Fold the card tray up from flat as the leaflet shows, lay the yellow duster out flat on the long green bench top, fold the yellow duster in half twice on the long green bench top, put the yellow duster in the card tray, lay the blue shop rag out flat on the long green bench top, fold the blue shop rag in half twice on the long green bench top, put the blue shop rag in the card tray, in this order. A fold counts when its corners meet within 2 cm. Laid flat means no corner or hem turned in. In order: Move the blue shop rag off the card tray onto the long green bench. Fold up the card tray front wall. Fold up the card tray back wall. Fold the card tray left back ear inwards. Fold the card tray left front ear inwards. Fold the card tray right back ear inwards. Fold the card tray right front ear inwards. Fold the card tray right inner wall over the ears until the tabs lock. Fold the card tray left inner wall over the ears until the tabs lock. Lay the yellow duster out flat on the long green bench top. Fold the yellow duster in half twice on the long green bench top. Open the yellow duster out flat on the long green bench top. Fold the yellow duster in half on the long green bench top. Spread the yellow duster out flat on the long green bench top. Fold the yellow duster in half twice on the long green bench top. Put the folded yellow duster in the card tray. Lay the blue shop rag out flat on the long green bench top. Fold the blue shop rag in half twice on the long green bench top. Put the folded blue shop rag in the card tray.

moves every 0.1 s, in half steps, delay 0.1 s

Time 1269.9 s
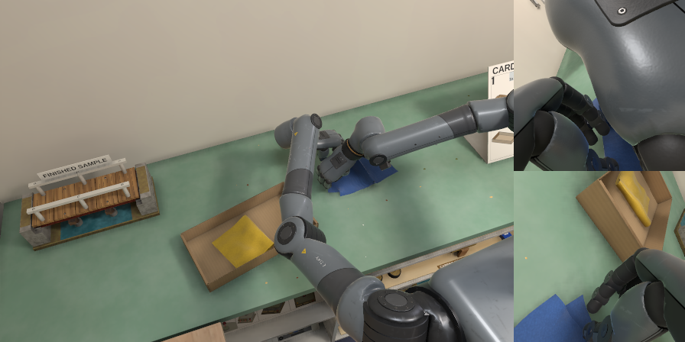C550 R539746442498594533414515451002t517533624i525559625m506544575r487540567e640662420 L543745462520598509411522460025t517474624i525432625m506433625r486433621e510698363

R504498500503500497500t500491500i501510500
R508498501502502494500
R509498499502502494500t500496500e494486500
R507500499502500494500i500501500
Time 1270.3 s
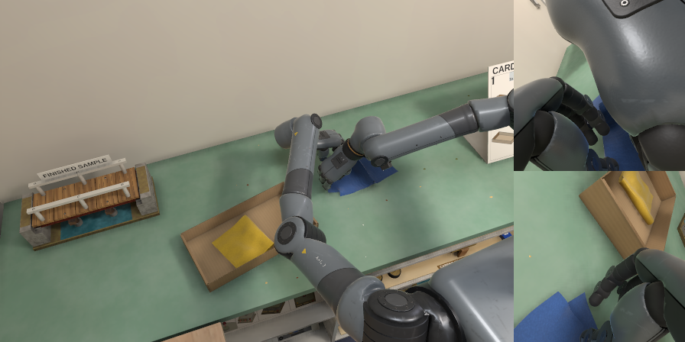C550 R541746442501594535414518453015t517525624i526569625m506544575r487540567e640661420 L543745462520598509411522460025t517474624i525432625m506433625r486433621e510698363

R503498499
R503500499503500497500
hold
hold
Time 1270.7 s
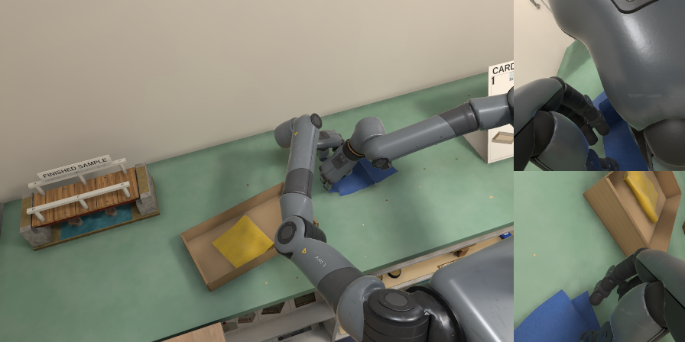C550 R542746442503593537415521453016t517524624i526569625m506544575r487540567e640659420 L543745462520598509411522460025t517474624i525432625m506433625r486433621e510698363

hold
L500502500
L500506500
L500508500
L500510500
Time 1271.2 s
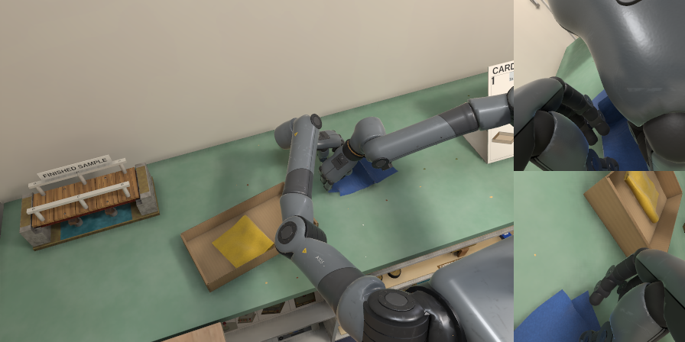C550 R542746442503593537414521453016t517524624i526569625m506544575r487540567e640659420 L543746462520598509411522460025t517474624i525432625m506433625r486433621e510698363

L500510500
L501506498
L500504500
L500504500
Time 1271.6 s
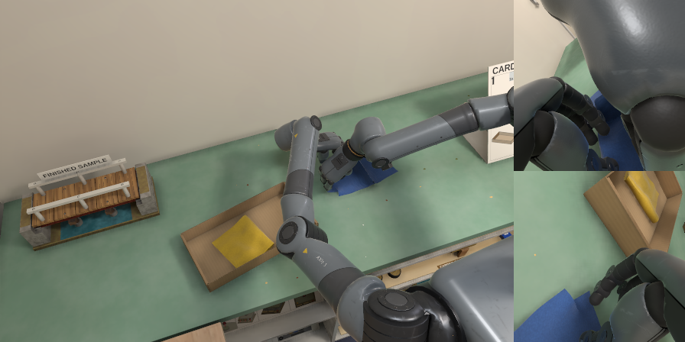C550 R542746442503593537414521453016t517524624i526569625m506544575r487540567e640659420 L543747462520598509411522460025t517474624i525432625m506433625r486433621e511698363

hold
L500502500
L500502500
L500502500
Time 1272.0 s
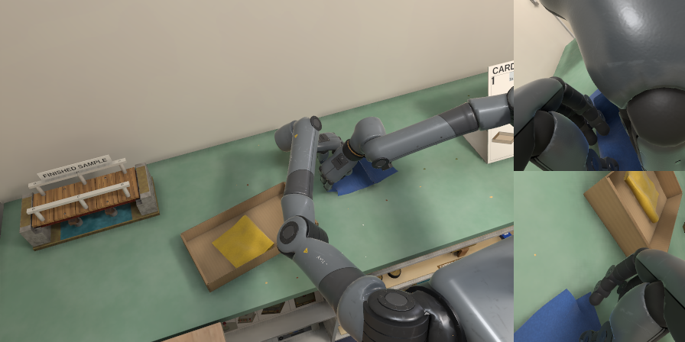C550 R542746442503593537414521453016t517524624i526569625m506544575r487540567e640659420 L543748462520598509411522460025t517474624i525432625m506433625r486433621e511698363

L500502500
L500502500
L500502500
L500500500
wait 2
Lt500500499
hold
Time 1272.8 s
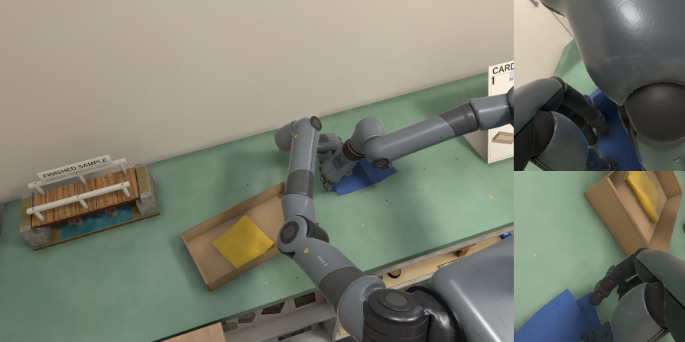C550 R542746442503593537414521453016t517524624i526569625m506544575r487540567e640659420 L543748462520598509411521460025t517474623i525432625m506433625r486433621e512698363

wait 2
Lt500500501
L501500498
hold
L498502499
hold
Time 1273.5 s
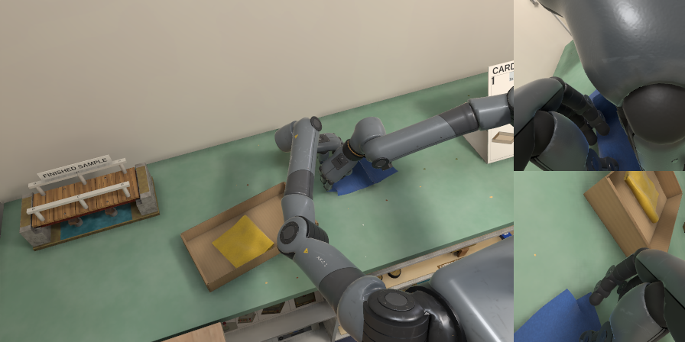C550 R542746442503593537414521453016t517524624i526569625m506544575r487540567e640659420 L543748462520598509411522460025t517474624i525432625m506433625r486433621e512699363

L500502500
Lt500501500
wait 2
R500502500
R500506500 Lt499501500
R500512500
R500512500
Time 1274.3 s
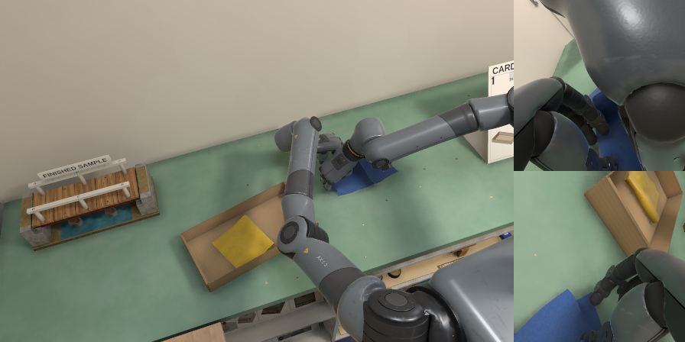C550 R542746442503593537414521453016t517524624i526569625m506544575r487540567e639659420 L543748462520598509411521460024t517473624i525432625m506433625r486433621e512699363

R500510500 L500500500t500502500
R500508500
R502508501
hold
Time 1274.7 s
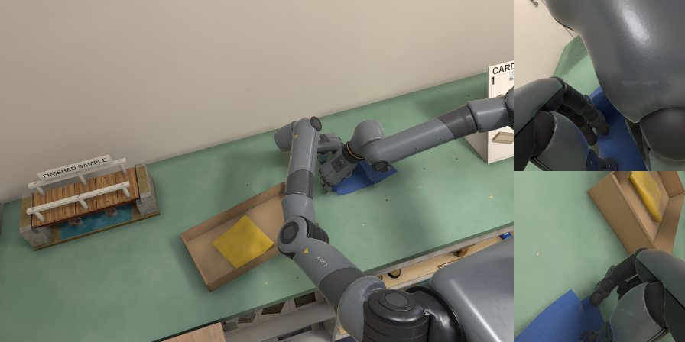C550 R541748441503593537414521453016t517524624i525568625m506544575r487540567e639660420 L543748462520598509411521460025t517474624i525432625m506433625r486433621e512699363

hold
Ri500502501
R504504502 L500502500
hold
R501506503i500502501 L499502502
Ri500502501
Ri500503501
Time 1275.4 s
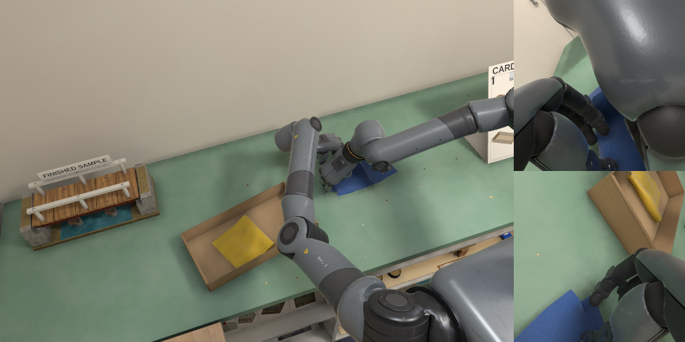C550 R541748441502593537414521453016t517524624i525568625m506544575r487540567e639660420 L543748462520598509411522460025t517474623i525432625m506433625r486433621e512699363

Lt500500499
Ri500504500 Lt500500499
Lt501500500
R504506500 Lt500500501
R505504498i500504501 Lt500498500i500502499m500502499r500505500
R505504493i500504501 Lt501492499i500506499m500504499r501506500
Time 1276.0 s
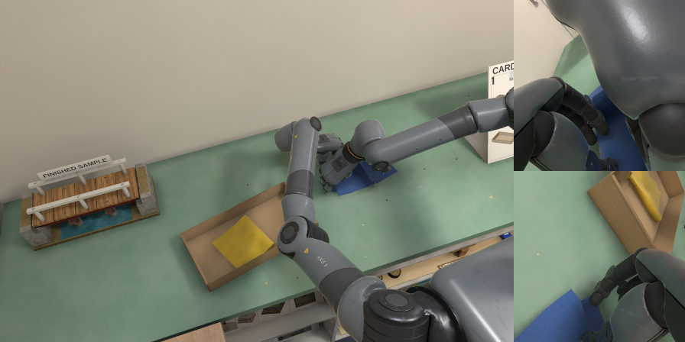C550 R542748441502593537414521453016t517524624i525569625m506544575r487540567e639660420 L543748462520598509411522460025t517474623i525432625m506433625r486433621e512699363

R508506492 L500502500t501490498i499507499m500504499
R510506491 Lt500493499i500504500r500503500
R511506489 Lt500498500m500502500r500503500
R511506489 Lt499508502i501494501m500496501r499494500
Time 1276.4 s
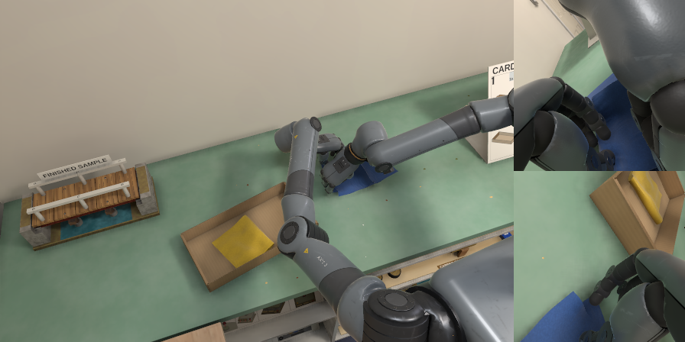C550 R543748440502593537414521453016t517524624i526569625m506544575r487540567e641660420 L543749462520598509411522460011t518466622i525438624m506437624r486439621e512699363

R510506491
R510506491 L500502500
R512506492 Lt500505500
R511506494
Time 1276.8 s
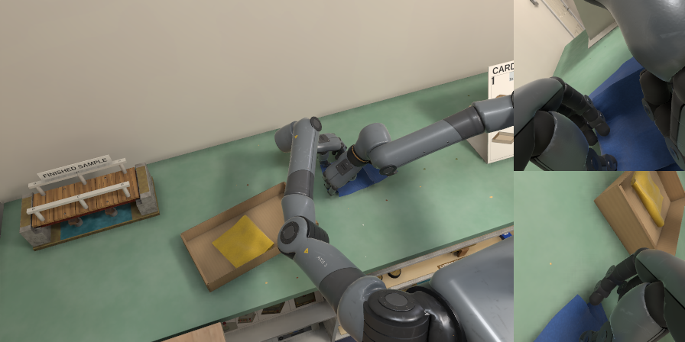C550 R544748438502593537414521453017t517524624i526570625m506544575r487540567e642659420 L543749462520598509411522460022t517471623i525433625m506433625r486433621e512699363

R509506495 L500502500t500505501
R508506497i500502500
Lt500504501
R505506498i500501500
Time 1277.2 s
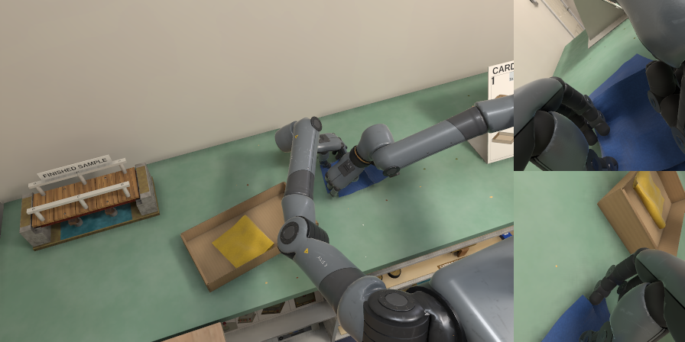C550 R546748437502593537414521453017t517523624i526571625m506544575r487540567e644659420 L543748462520598509411522460024t517473623i525432625m506433625r486433621e512699363

L497502501
Lt500504501
hold
R502504501i500500501 L500502500
R501500503502500501500 L500498500501498498500t499503500
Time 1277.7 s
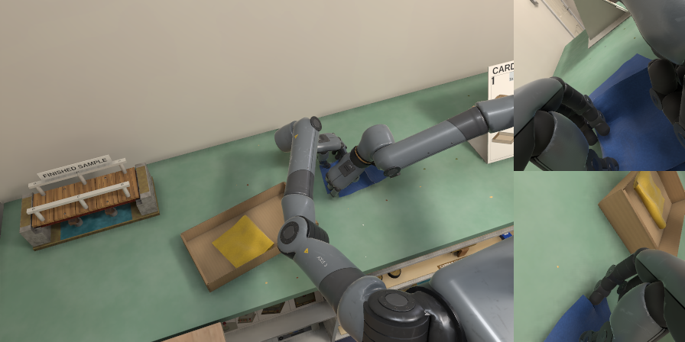C550 R546748437502593537414521453017t517523624i526570625m506544575r487540567e644659420 L543748462520598509411521460025t517474624i525432625m506433625r486433621e512698363

R499494502 L499494497501496498500
R497488503505498504500 L497488497500494500500
R493482506507496509500i500499499 L497482497500492500500t500499500
R492486508512496514500 L499484493500486500500t500497500
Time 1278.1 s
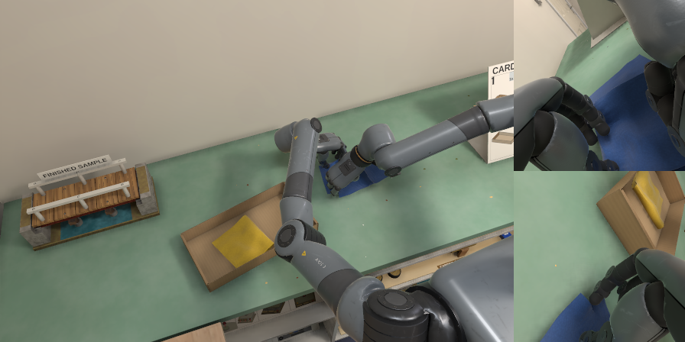C550 R546747438501592539414520453017t517523624i526570626m506544575r487540567e645658420 L543747462520598509412522458028t516477624i525432625m506433625r486433621e510700361

R489492511515496517500 L498490490502482501500
R489502511512496518500 L498496488503482499500
R492508510511498515500 L499502487501484498500
R495510507509498510500 L499504487500488500500
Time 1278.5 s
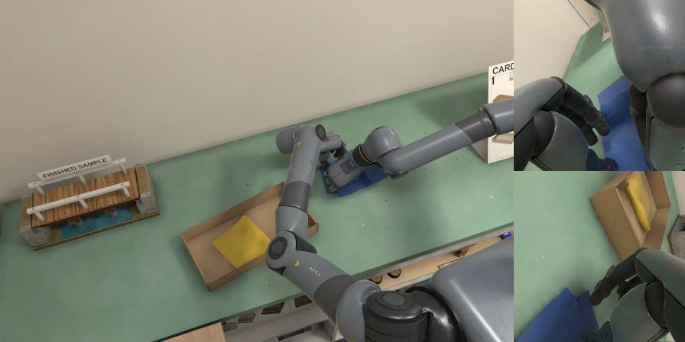C550 R543745440489588546414515452016t517523624i526569625m506544575r487540567e649661420 L542744460518597513418522448025t516474624i525432625m506433625r486432621e504703355

R497508503506498507500 L499502491500492500500
hold
hold
hold
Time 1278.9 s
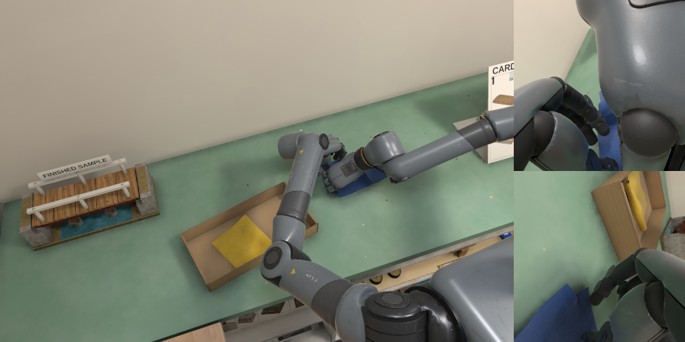C550 R542746441484585550413512452016t517523624i526569625m506544575r487540567e651666420 L542745458518597514421522443025t516474624i525432625m506433625r486432621e502706352

hold
R498500499
R496504498
R494508498
R496510500
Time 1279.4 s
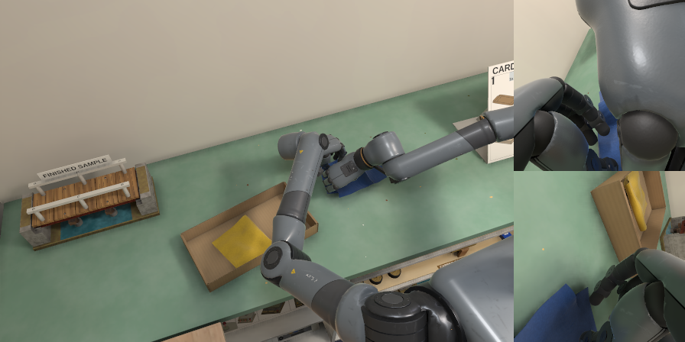C550 R542746441484585550413512452016t517523624i526569625m506544575r487540567e651666420 L542745458518597514421523443025t516474624i525432625m506433625r486432621e502706352

R498508499
R501510498
R501510498
hold
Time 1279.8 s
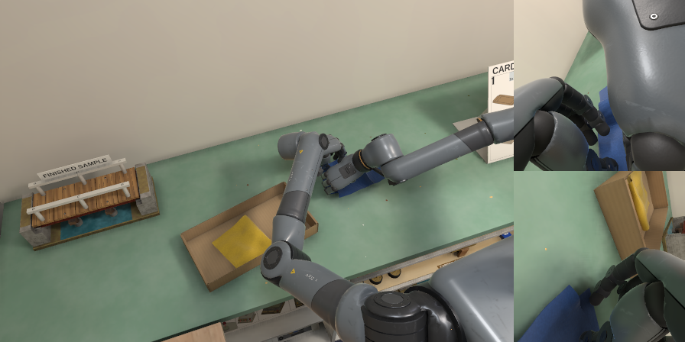C550 R541748441484585550413512452016t517523624i526569625m506544575r487540567e650668420 L542745458518597514421523443025t516474624i525432625m506433625r486432621e502706352

R502508501500500500500
hold
Ri500502501
R502506501
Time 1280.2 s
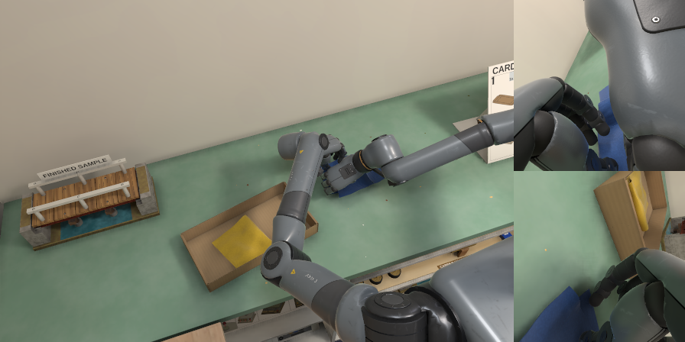C550 R541748441483585550413511452016t517523624i525568624m506544575r487540567e650669420 L542745458518597514421523443025t516474624i525432625m506433625r486432621e502706352

hold
Ri500503501
hold
L500500500
Ri500504501
L500502500
L499506502
R502506501i500504501 L499510502
L500510500
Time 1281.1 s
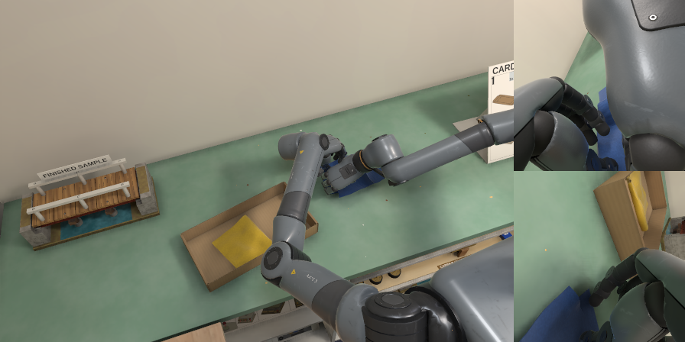C550 R541748441483585550413511452016t517523624i525568625m506544575r487540567e650669420 L542745458518597514421522443025t516474624i525432625m506433625r486432621e502706352

Ri501505501 L500508500
L500506500
Ri501505500 L499506502
hold
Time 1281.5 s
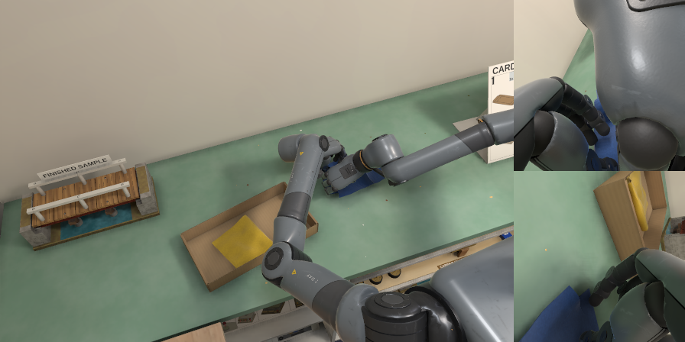C550 R541748441483585550413511452016t517523624i525568625m506544575r487540567e651668420 L542747458518597514421522443025t516474624i525432625m506433625r486432621e502706352

R500504500 L499502502
R500504500 L500502500
R500506500 L500502500
L500502500
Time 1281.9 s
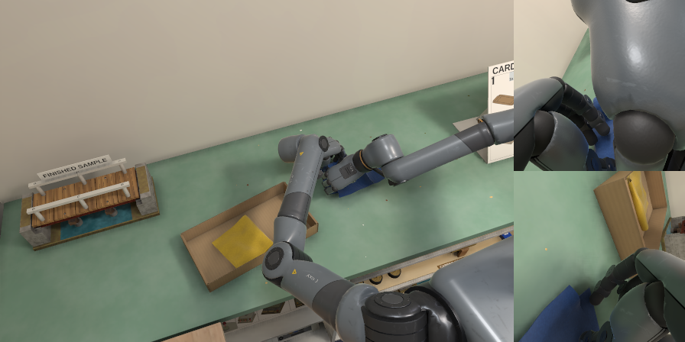C550 R541748441483585550413512452017t517523624i526570625m506544575r487540567e651668420 L542748458518597514421523443025t516474624i525432625m506433625r486432621e503706352

hold
R500504500 L499504502
hold
R500506500
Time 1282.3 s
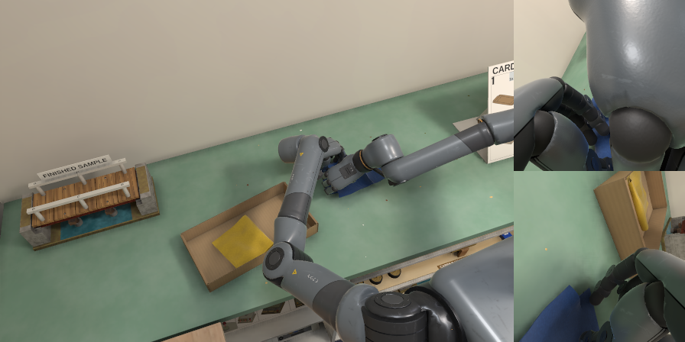C550 R541748441483585550413512452016t517523624i526569625m506544575r487540567e650668420 L542748458518597514421522443025t516474624i525432625m506433625r486432621e503707352

hold
Ri500504501 Lt501500500
hold
L500500500
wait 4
Ri500504502 L498502499t500501500
hold
L499502502
hold
R501506503 L498504504500502500500t499501500
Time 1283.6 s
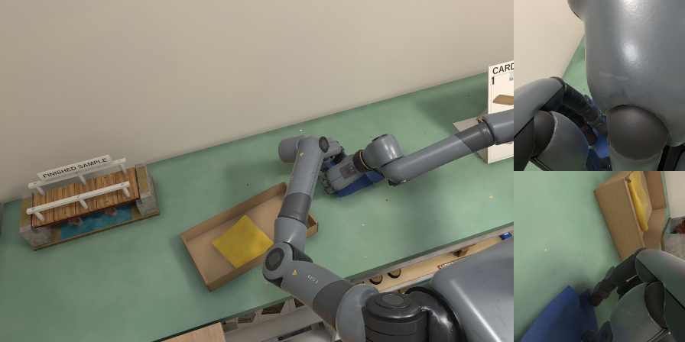C550 R541748441483585550413511452016t517523624i525568626m506544575r487540567e651668420 L542748458518597514421523443025t517474624i525432625m506433625r486432621e503707352

Ri501505500 L496504505500504500500
L495502507500506500500
R500506500 L495502507500508500500
L497504507498508499500
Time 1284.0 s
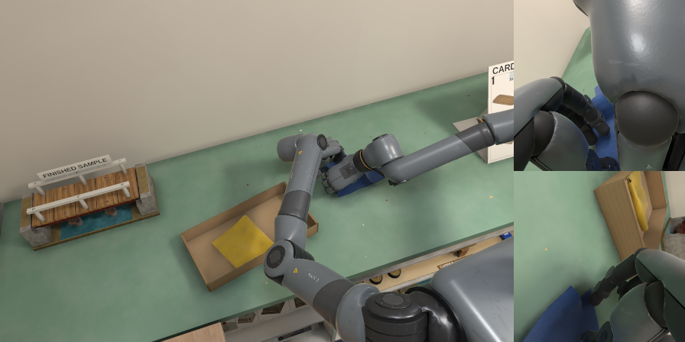C550 R541748441483585550413511452016t517523624i526569625m506544575r487540567e651668420 L542748458518597513420522445024t517474624i525432625m506433625r486432621e504706353

L497502507500508500500
Ri500504500 L495502507500508500500
L494502508500508500500
L495502507500508500500
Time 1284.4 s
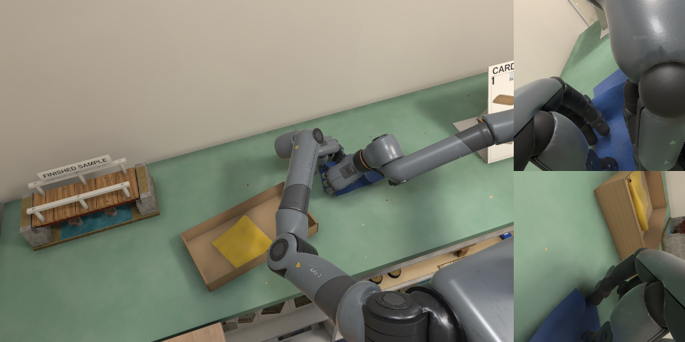C550 R541748441483585550413512452017t517523624i526570625m506544575r487540567e651668420 L541748460519597512416522450024t517473623i525432625m506433625r486432621e506704356

L497502507500508500500
Ri500503501 L495502507500508500500
R500506500 L498502506500506500500
L498502506500504500500
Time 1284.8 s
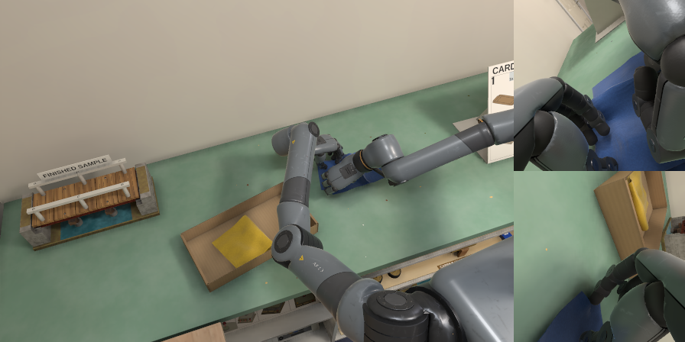C550 R541748441483585550413512452017t517523624i526570625m506544575r487540567e651668420 L540748461520597511413522455024t517473623i525432625m506433625r486432621e508701360

Lt500502500
Ri500502500
hold
hold
R502504501 L498500499t499503501i500499500m500499500r500499500
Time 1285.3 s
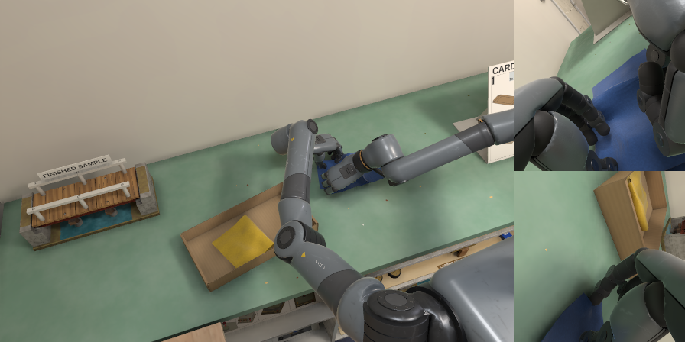C550 R541748441483585550413511452016t517523624i526569625m506544575r487540567e651669420 L540748462520597510413522457025t517474623i525432625m506433625r486432621e510700361

R503496499i500502501 L498488499t499508501i501495500m500494500r499494500
R507486499498500499500 L497476501500496500500t500509500
R514472497494502498500 L496464505497488503500t500505500
R526464495493502497500i500498500 L493462506494478504500t501500500
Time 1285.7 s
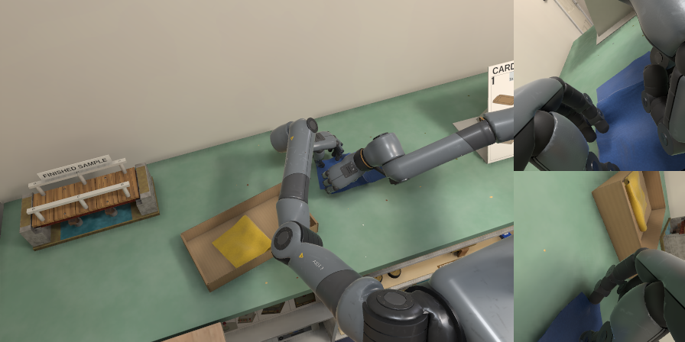C550 R542746441484585549413511452018t517523624i526572626m506544575r487540567e651667420 L539745462519598510414522454037t516481624i526428625m506428625r485427621e508700360

R533468494491502496500 L491468505495472507500i500499500
R540476497486504496500 L491480507494470508500
R542482498484506496500 L490486509494470508500
R542486498485506494500 L492486510493468506500
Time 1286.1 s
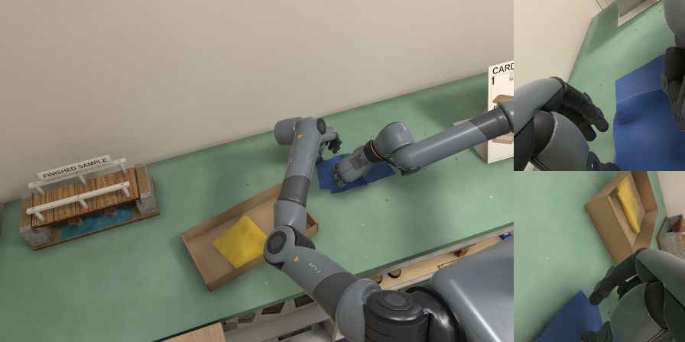C550 R550740439487590542412509453017t517523624i526570625m506544575r487540567e656658419 L537739463512599509424515437037t517480624i526427625m506427625r485427621e504699358

R544488499487504495500 L491490507493468506500
R544486499486504496500 L493492506495468507500
R543486496484506496500 L496496505496468505500
R542488498484506496500 L498500504497468503500
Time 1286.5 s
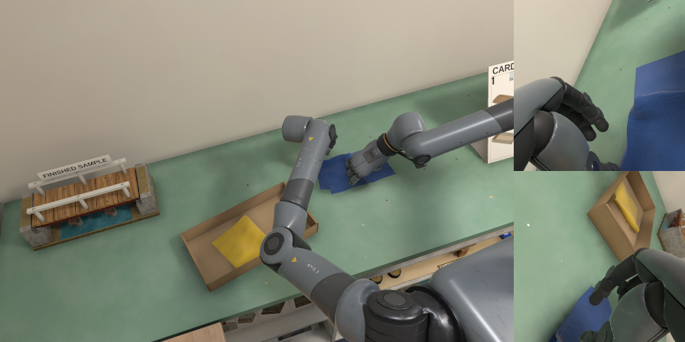C550 R559737439491594533411507455017t517523624i526570625m506544575r487540567e663653417 L535737465506600506441509420037t517480624i526427625m506427625r485427621e502699356

R543490501485504494500e526488489 L499504502497466501500
R544490503486504496500 L499504502497466501500
R545492506486504496500 L499502502497466501500
R546494508486504496500 L501504503496468500500e503504499
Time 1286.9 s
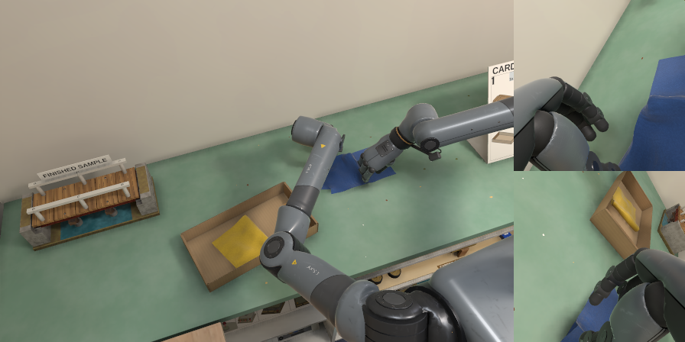C550 R569735439494597524409505458017t517523624i526570625m506544575r487540567e669651414 L535738465503600505463506407037t517480624i526427625m506427625r485427621e502701355

R546496510488504497500 L502506501496468500500
R543498511488504497500 L499502502497468501500
R542498513488504497500 L499504502497468501500
R542496513490504498500 L499504502495466502500
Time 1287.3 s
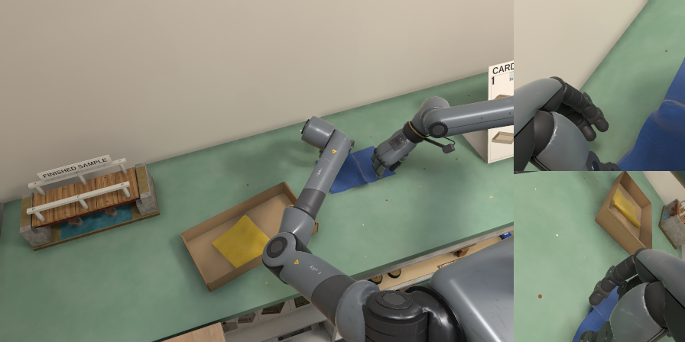C550 R579735441497599515408503460017t517523624i526570625m506544575r487540567e676652412 L535738466502600503486503401037t517480624i526427625m506427625r485427621e503703355

R541498511490504498500e520498489 L500504500495468502500
R537498511490504498500 L502502501497474501500
R528498510492504499500 L500502500499480502500
R519500506494502500500 L499502502499486502500
